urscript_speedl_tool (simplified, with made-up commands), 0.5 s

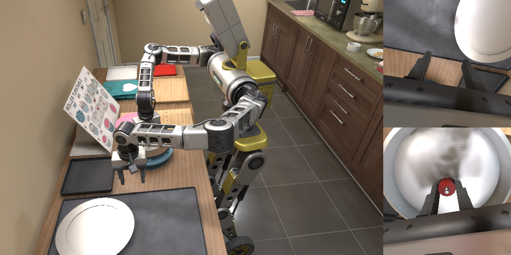R -193 817 996, 0 100 0, 87 0 49, 31. L -206 757 694, -1 100 0, -99 -1 -12, 60. Base. Camera 921, 0 60 80, 100 0 0

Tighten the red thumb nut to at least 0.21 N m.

right: speedl(in_tool([0.000, -0.001, 0.000, 0.00, 0.00, 0.71]), a=5)
right: rq_move(198)
left: speedl(in_tool([0.000, 0.000, 0.000, 0.00, 0.00, 0.00]), a=5)
left: rq_move(117)
set_base([0.000, 0.000, 0.000])
